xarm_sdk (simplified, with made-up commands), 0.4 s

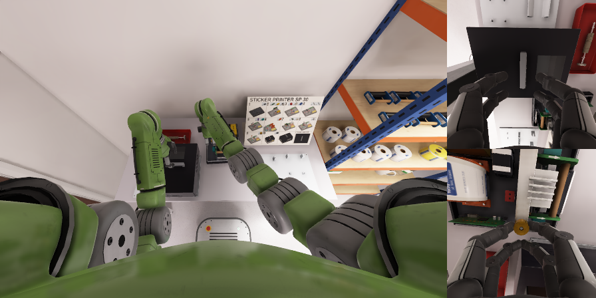R 567 78 106, 0 0 -100, -98 -19 0, 17, tips 18 -17 146, 18 17 146, -18 4 145, -18 -5 145. L 409 253 202, 0 0 -100, 100 0 0, 46, tips 18 31 147, 18 -31 147, -18 -31 146, -18 31 147. Base. Head 0 60. Camera 101 2 827, 50 0 -87, 0 -100 0
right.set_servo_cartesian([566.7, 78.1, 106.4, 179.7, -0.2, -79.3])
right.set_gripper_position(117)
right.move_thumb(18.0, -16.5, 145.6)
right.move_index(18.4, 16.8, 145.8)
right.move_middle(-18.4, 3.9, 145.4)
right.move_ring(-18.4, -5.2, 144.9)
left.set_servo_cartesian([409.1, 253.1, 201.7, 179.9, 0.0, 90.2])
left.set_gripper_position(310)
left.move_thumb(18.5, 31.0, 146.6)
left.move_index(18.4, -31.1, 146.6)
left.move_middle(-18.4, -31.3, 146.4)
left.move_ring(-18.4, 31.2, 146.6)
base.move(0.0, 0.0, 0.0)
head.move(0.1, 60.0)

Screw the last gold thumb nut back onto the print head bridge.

right.set_servo_cartesian([568.5, 78.3, 107.9, 180.0, -0.3, -85.6])
right.set_gripper_position(19)
right.move_thumb(18.4, 14.4, 128.6)
right.move_index(18.4, -26.4, 117.2)
right.move_middle(-18.4, -36.2, 112.4)
right.move_ring(-18.4, 33.5, 113.8)
left.set_servo_cartesian([408.7, 253.1, 201.8, 179.9, 0.0, 90.2])
left.set_gripper_position(312)
left.move_thumb(18.5, 30.3, 146.5)
left.move_index(18.4, -30.6, 146.0)
left.move_middle(-18.4, -31.6, 146.4)
left.move_ring(-18.4, 31.6, 146.5)
base.move(-0.1, 0.1, 0.0)
